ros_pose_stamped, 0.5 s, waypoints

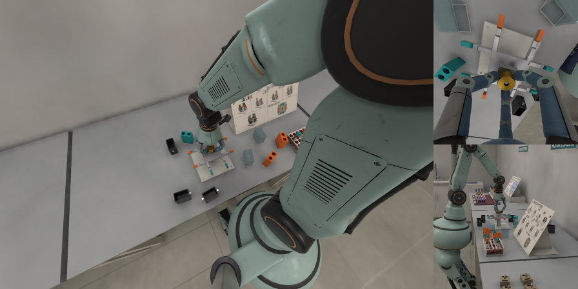R 305 85 137, -1 0 -100, -97 23 1, 30, tips 0 -22 147, 21 12 146, -20 11 147. Base. Camera 32 182 665, 45 -21 -87, -42 -91 0
pose: {position: {x: 0.3049, y: 0.0852, z: 0.1372}, orientation: {x: 0.620, y: -0.784, z: -0.004, w: 0.001}}
gripper: {position: 0.0300}
thumb: {thumb_x: 0.0000, thumb_y: -0.0217, thumb_z: 0.1468}
index: {index_x: 0.0209, index_y: 0.0122, index_z: 0.1464}
middle: {middle_x: -0.0202, middle_y: 0.0113, middle_z: 0.1468}
base: {forward: 0.0000, left: 0.0000, turn_left: 0.000}

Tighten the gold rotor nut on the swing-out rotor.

pose: {position: {x: 0.3044, y: 0.0848, z: 0.1370}, orientation: {x: 0.141, y: -0.990, z: -0.003, w: 0.003}}
gripper: {position: 0.0109}
thumb: {thumb_x: 0.0000, thumb_y: -0.0042, thumb_z: 0.1386}
index: {index_x: 0.0003, index_y: 0.0009, index_z: 0.1353}
middle: {middle_x: 0.0010, middle_y: -0.0012, middle_z: 0.1347}
base: {forward: -0.0003, left: 0.0000, turn_left: 0.000}
